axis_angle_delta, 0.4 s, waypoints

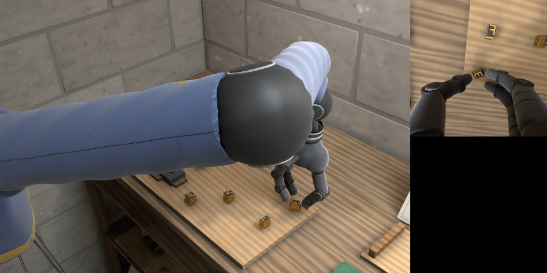R 757 -319 59, -5 5 -100, -32 95 6, 27, tips 0 -26 177, 15 24 178, -15 24 178. Camera 226 -997 829, 33 75 -57, 90 -44 -6

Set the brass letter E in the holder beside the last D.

position: 0.0 0.0 -0.7; rotation: 0.77 -0.61 -0.20 0.1; gripper: 2.7; thumb: 0.0 0.1 0.0; index: 0.0 0.0 0.0; middle: 0.0 0.0 0.0
